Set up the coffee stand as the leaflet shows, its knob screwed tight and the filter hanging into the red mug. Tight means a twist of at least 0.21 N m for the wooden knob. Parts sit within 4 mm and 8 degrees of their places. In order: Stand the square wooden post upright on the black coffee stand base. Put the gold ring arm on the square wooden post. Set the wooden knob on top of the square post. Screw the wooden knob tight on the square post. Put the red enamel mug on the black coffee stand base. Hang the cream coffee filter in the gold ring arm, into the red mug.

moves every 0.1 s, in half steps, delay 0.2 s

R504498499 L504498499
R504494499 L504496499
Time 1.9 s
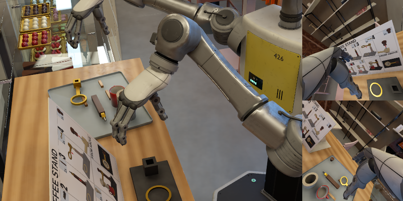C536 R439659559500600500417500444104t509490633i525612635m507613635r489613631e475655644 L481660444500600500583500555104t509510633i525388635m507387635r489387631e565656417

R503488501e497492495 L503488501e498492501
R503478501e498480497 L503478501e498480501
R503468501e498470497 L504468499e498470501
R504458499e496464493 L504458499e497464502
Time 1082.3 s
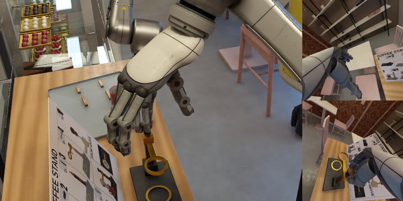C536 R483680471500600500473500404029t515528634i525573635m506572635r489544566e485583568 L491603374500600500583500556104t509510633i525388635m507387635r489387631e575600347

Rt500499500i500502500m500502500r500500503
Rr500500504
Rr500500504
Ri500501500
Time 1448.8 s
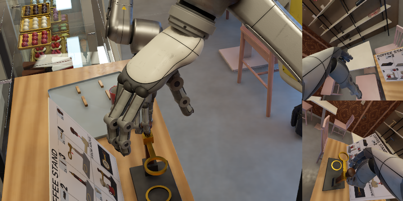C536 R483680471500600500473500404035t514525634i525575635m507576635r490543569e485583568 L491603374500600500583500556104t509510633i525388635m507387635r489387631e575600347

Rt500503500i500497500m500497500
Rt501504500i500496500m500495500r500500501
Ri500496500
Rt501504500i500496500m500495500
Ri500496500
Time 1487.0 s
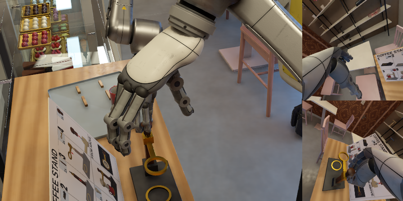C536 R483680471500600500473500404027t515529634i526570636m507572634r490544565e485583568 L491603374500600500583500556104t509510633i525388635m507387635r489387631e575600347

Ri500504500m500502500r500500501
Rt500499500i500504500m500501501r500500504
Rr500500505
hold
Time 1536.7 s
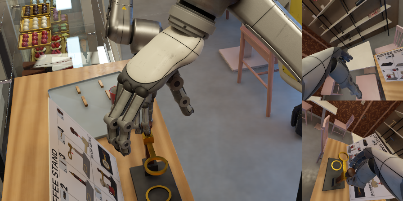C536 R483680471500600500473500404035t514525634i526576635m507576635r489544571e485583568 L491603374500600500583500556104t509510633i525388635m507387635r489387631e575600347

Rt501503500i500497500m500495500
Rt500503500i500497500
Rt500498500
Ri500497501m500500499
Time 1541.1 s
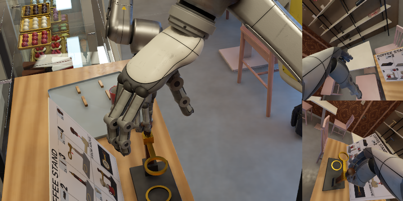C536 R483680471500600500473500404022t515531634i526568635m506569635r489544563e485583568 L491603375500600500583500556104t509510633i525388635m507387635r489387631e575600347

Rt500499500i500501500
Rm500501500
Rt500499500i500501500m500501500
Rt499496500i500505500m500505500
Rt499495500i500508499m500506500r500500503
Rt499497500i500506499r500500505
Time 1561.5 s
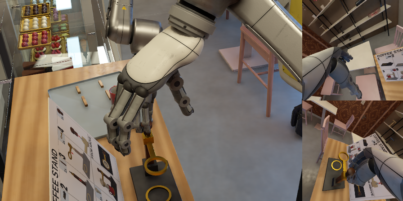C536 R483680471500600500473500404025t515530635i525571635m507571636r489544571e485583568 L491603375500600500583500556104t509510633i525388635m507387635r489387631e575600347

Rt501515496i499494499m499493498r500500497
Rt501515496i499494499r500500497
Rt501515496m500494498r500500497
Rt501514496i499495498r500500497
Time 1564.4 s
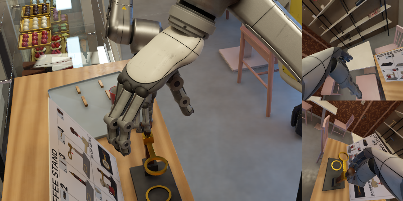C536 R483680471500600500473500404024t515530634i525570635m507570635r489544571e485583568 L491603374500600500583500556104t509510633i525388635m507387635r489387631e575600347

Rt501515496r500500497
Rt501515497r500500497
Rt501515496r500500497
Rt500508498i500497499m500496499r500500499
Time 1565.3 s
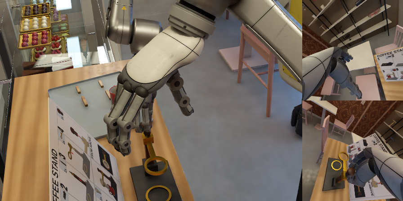C536 R483680471500600500473500404026t515529634i525571635m507571635r489544566e485583568 L491603374500600500583500556104t509510633i525388635m507387635r489387631e575600347

Rt500497500i500503500m500504500
Ri500502500
Rm500502500
Ri500501500m500501500r500500502
Rt500499500i500502500m500501500r500500503
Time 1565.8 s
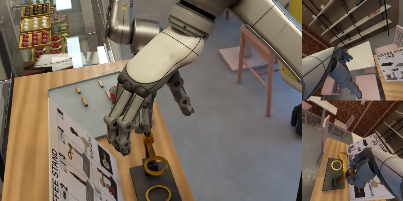C536 R483680471500600500473500404032t515526634i525574635m507575635r489544567e485583568 L491603374500600500583500556104t509510633i525388635m507387635r489387631e575600347

Rt500499500r500500504
Rm500501500
Rt500499500i500501500
Rt500502501i500499501m500497501r500500501
Rt501504501i500498501m500496501
Ri500497500m500495500
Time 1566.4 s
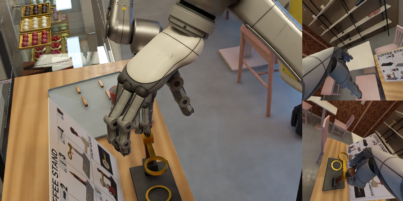C536 R483680471500600500473500404035t514526634i525576635m507576635r489544571e485583568 L491603375500600500583500556104t509510633i525388635m507387635r489387631e575600347

Rt501505500i500495500m500495500
Ri500495500
Rt500501499m500499499
Rt501509498i500498499m500496498r500500499
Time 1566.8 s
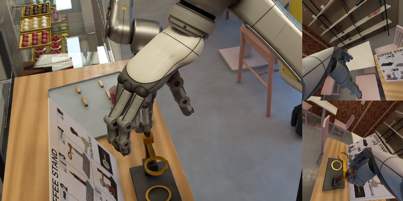C536 R483680471500600500473500404025t515530635i525571635m507571636r489544571e485583568 L491603375500600500583500556104t509510633i525388635m507387635r489387631e575600347

Rt502517495i499496498m500492496r500500497
Rt501514497i499497499m500494498
Rt501513497i499496499m500493498r500500497
Rt501513497r500500497
Rt500507498i500497499m500496498r500500499
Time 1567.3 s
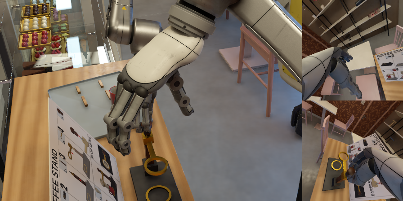C536 R483680471500600500473500404023t515532634i525570635m507570635r489544568e485583568 L491603375500600500583500556104t509510633i525388635m507387635r489387631e575600347

Rt500500499i500500499m500500499r500500502
Rt500499500i500501500m500501500r500500502
hold
Rt500499500i500502500m500501500
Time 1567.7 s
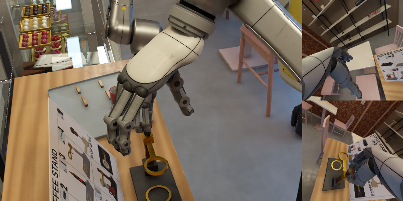C536 R483680471500600500473500404026t515529634i525571635m507571635r489544569e485583568 L491603374500600500583500556104t509510633i525388635m507387635r489387631e575600347

Ri500502500m500502500
Rt499496500i500504500m500505500
Rm500504500
Rr500500501
Rm500501500r500500502
Ri500501500
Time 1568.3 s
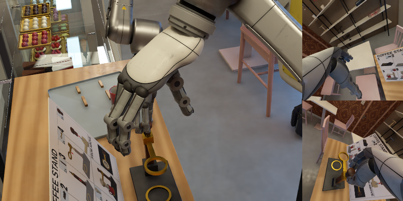C536 R483680471500600500473500404033t515526634i525575635m507575635r489544569e485583568 L491603374500600500583500556104t509510633i525388635m507387635r489387631e575600347

hold
Rr500500501
hold
Rt501504500i500498501m500497500
Rt501506500i500497501m500495500
Ri500496500m500495500
Rt501504500i500494500m500495500
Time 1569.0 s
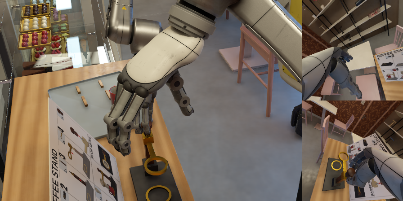C536 R483680471500600500473500404030t515528634i525575636m507574635r489544571e485583568 L491603374500600500583500556104t509510633i525388635m507387635r489387631e575600347

Rt500505498i500497499m500499499
Rt501514496i499494498m500495498r500500497
Rt502522493i499491497m499491496
Rt501515496i499494499m499494498r500500497
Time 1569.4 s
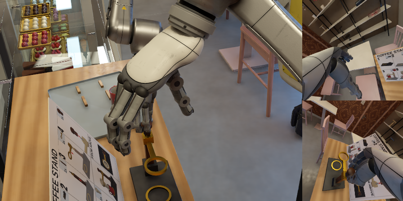C536 R483680471500600500473500404024t515531634i525570635m507571635r489544571e485583568 L491603375500600500583500556104t509510633i525388635m507387635r489387631e575600347

Rt501515496i499493499m500493498r500500497
Rt501515496i499493498r500500497
Rt501515496r500500497
Rt501514496i499494498m500494498r500501497
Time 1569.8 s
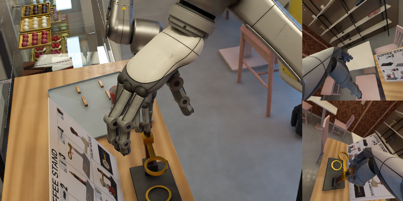C536 R483680471500600500473500404022t515532634i525570635m507570635r489544566e485583568 L491603375500600500583500556104t509510633i525388635m507387635r489387631e575600347

Rt500513497i499495499m500495498r500501497
Rt500507498i500497499m500497499r500500499
Rt500501500i500499500m500499500r500499502
Rt500499500i500501500m500501500
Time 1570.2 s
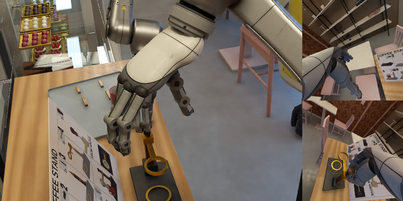C536 R483680471500600500473500404023t515531634i526570635m507570635r489544563e485583568 L491603375500600500583500556104t509510633i525388635m507387635r489387631e575600347

hold
Rt500500499i500501500m500501500
Rt500499500i500502500m500502500
Rt499496500i500505500m500505500
Rt499495500r500500503
Rt499497500r500500504
Ri500502500r500500505
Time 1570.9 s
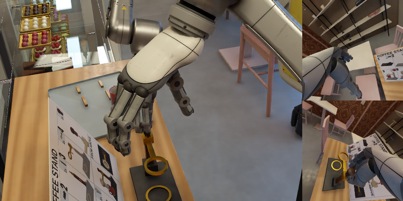C536 R483680471500600500473500404029t515528634i526573635m507573635r489543565e485583568 L491603374500600500583500556104t509510633i525388635m507387635r489387631e575600347

hold
hold
hold
hold
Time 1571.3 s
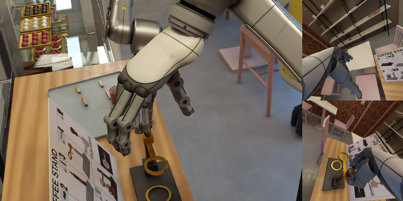C536 R483680471500600500473500404036t514525634i526577635m507576635r489543571e485583568 L491603374500600500583500556104t509510633i525388635m507387635r489387631e575600347

Rt501504500i500497500m500497500
Rt501505500i500496500m500495500
Rt501505500i500496500
Rt501504500i500495500m500495500
Rt500499500i500498500m500499500
Rt500508498i499497499m500497499r500500499
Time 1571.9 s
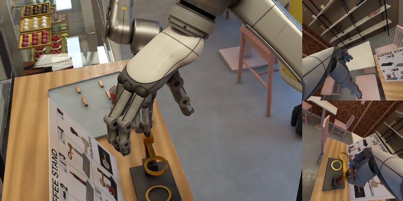C536 R483680471500600500473500404027t515529634i526573635m507572635r489543571e485583568 L491603375500600500583500556104t509510633i525388635m507387635r489387631e575600347

Rt501515496i499495498m499494497r500500497
Rt501510497i499498499m500496498
Rt500511497i500497499m500495498r500500497
Rt501513497i500495499m500494498r500500497
Rt501514496r500500497
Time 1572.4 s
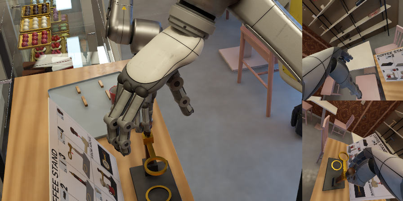C536 R483680471500600500473500404023t515531633i525570635m507571635r489543568e485583568 L491603375500600500583500556104t509510633i525388635m507387635r489387631e575600347

Rt501516496i499493499m499492498r500500497
Rt501516495i499493498m500491497r500501497
Rt500508498i499496499m500496499r500500499
Rt500500499i500501500m500501500r500500502
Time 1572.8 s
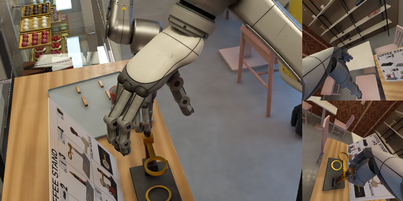C536 R483680471500600500473500404022t515532634i526569635m506570635r489544564e485583568 L491603375500600500583500556104t509510633i525388635m507387635r489387631e575600347

Rt500499500
Ri500502500m500501500
Rt500500501m500501500
Rt500499500i500502500m500502500
Rt500497500i500503500m500504500
hold
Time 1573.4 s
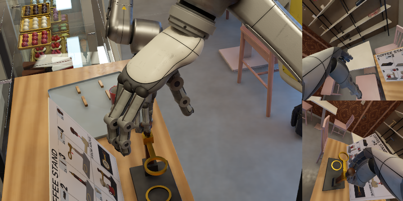C536 R483680471500600500473500404027t515529634i526571635m507572635r489544566e485583568 L491603374500600500583500556104t509510633i525388635m507387635r489387631e575600347

hold
Rt500499500i500502500m500501500r500500503
Rt500499500m500501500r500500504
Rr500500504
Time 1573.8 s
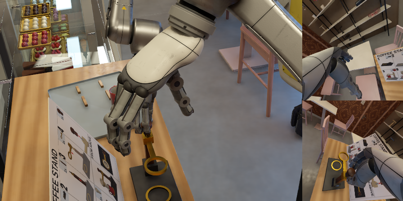C536 R483680471500600500473500404033t515526634i526574635m507575635r489544566e485583568 L491603374500600500583500556104t509510633i525388635m507387635r489387631e575600347

Rt500499500i500501500m500501500r500500503
hold
Rt500503500i500498500m500497500
Rt501504500i500497500m500495500
Ri500497500
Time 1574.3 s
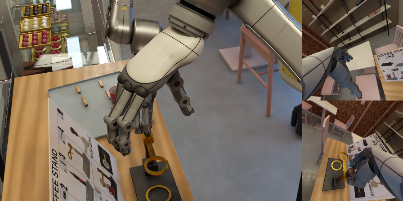C536 R483680471500600500473500404034t515526634i526576635m507576635r489544571e485583568 L491603374500600500583500556104t509510633i525388635m507387635r489387631e575600347

Rt501503500i500497500m500495500
Rt500503500i500497500
Rt500498500i500497500
Rt500501500i500501501m500499500
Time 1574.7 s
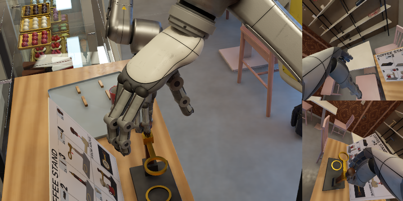C536 R483680471500600500473500404026t515529634i526572635m507571636r489544571e485583568 L491603375500600500583500556104t509510633i525388635m507387635r489387631e575600347

Rt501509498i499498499m500495498r500500499
Rt502519495i499494498m500491496r500500497
Rt502524493i499490497m500488495
Rt501519494i499493498m500490496r500500497
Rt500509498i499497499m500495498r500500499
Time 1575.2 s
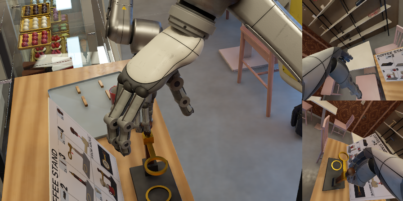C536 R483680471500600500473500404023t515531634i525570635m507570635r489544570e485583568 L491603374500600500583500556104t509510633i525388635m507387635r489387631e575600347

Rt500499500i499500500m499500500r500500502
Rt500499500i500501500m500501500
Rt500499500i500501500m500501500
Rt500499500i500502500m500501500
Rm500501500
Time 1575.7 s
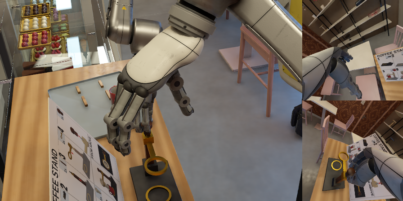C536 R483680471500600500473500404025t515529634i525571635m507571635r489544570e485583568 L491603374500600500583500556104t509510633i525388635m507387635r489387631e575600347

Rt500497500i500503500m500504500
Ri500502500m500503500
hold
Ri500502500m500503500
Rt500499500r500500501
Ri501502501m500502500
hold
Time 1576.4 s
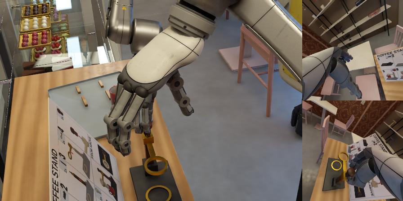C536 R483680471500600500473500404032t515526634i525574635m507575635r489544570e485583568 L491603374500600500583500556104t509510633i525388635m507387635r489387631e575600347

Rt500499500
Rt500503500i500498500m500497500
Rt501504500i500494500m500495500
Rm500495500
Rt501504500i500495500m500495500
Ri500497500
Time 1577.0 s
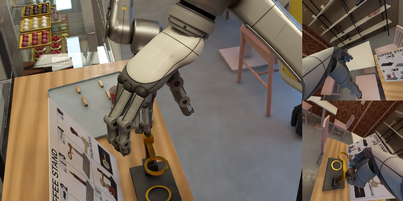C536 R483680471500600500473500404029t515528634i526573636m507573635r489544571e485583568 L491603374500600500583500556104t509510633i525388635m507387635r489387631e575600347

Ri499497499m500499499
Rt501511497i499494498m500495498r500500498
Rt502520494i498490497m500491496r500500497
Rt502521493r500500497
Rt502521494i499489497m499490497r500500497
Rt501520494r500500497
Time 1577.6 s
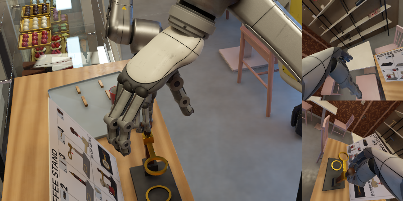C536 R483680471500600500473500404022t515531634i525569635m507569635r489544568e485583568 L491603375500600500583500556104t509510633i525388635m507387635r489387631e575600347

Rt501519494r500500497
Rt501517495i498491497m500492497r500500497
Rt500509498i499495499m500496499r500500499
Rt500501500i500501500m500501500r500500502
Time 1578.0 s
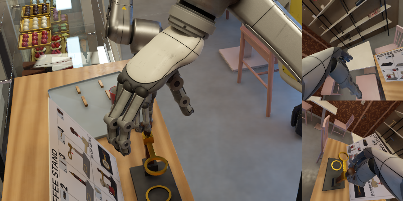C536 R483680471500600500473500404021t515531634i526568635m506569635r489544565e485583568 L491603374500600500583500556104t509510633i525388635m507387635r489387631e575600347

Rt500499500
Ri500501500m500501500
Ri500501500m500501500
Rt500499500i500501500m500501500
Rt499496500i500505500m500506500
Rt499494500i500506500r500500502
Rt499496500r500500503
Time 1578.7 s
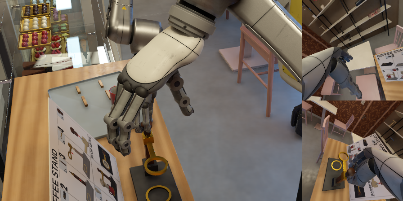C536 R483680471500600500473500404028t515528634i526571635m506572635r489544566e485583568 L491603374500600500583500556104t509510633i525388635m507387635r489387631e575600347

Rt500499500r500500504
Ri499501500
hold
hold
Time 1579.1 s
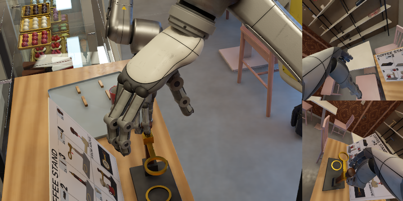C536 R483680471500600500473500404036t514524634i526576636m506576635r489544571e485583568 L491603374500600500583500556104t509510633i525388635m507387635r489387631e575600347

Rm501500500
Rt501503500i500496500m501497500
Rt501505500i500495500m500495500
Ri500495500m500495500
Rt501504500i500495500m500495500
Rt501504500
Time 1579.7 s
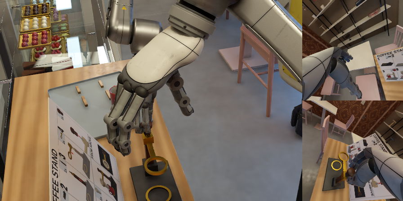C536 R483680471500600500473500404028t515528634i525572636m507572635r489544571e485583568 L491603374500600500583500556104t509510633i525388635m507387635r489387631e575600347

Rt500504499i500498499m500498499
Rt501513496i499495498m499495497r500500498
Rt502521494i499491497m499491496r500500497
Rt502521493i499490497m500490496r500500497
Rt501521493r500500497
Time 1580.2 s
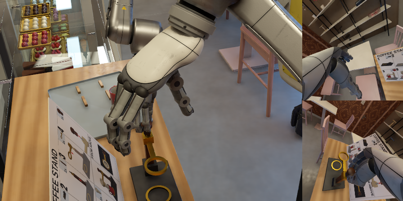C536 R483680471500600500473500404022t515531634i525569635m506570635r489544569e485583568 L491603375500600500583500556104t509510633i525388635m507387635r489387631e575600347

Rt502521493i498488497m500489496r500500497
Rt501521494i498489497r500500497
Rt501520494m499490497r500501497
Rt501511497i499495498m500495498r500500499
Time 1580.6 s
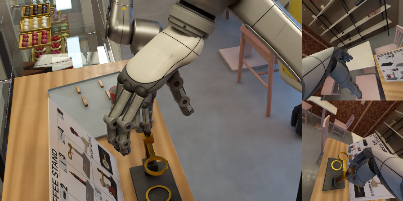C536 R483680471500600500473500404021t515532634i526569635m507569635r489544565e485583568 L491603375500600500583500556104t509510633i525388635m507387635r489387631e575600347

Rt500501500i500501500m500501500r500500502
Rt500500499
Ri500501500m500501500
Rt500500499i500501500m500501500
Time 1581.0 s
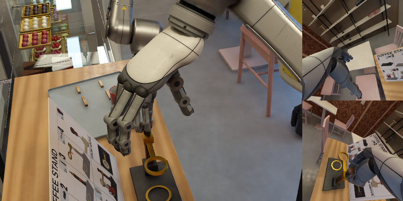C536 R483680471500600500473500404024t515530634i526570635m507570635r489544565e485583568 L491603374500600500583500556104t509510633i525388635m507387635r489387631e575600347

Rt500499500i500501500m500501500
Rt499496500i500504500m501505499
Ri500504500m500504500
Rm500503500
Ri500502500r500499502
Ri500502500m500501500r500499504
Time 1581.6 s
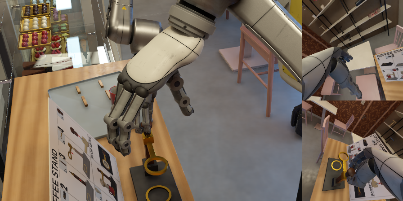C536 R483680471500600500473500404032t515526633i526574635m507575634r489544566e485583568 L491603374500600500583500556104t509510633i525388635m507387635r489387631e575600347

hold
Rt500499501r500500503
hold
Rt500502500i500497500m500497500
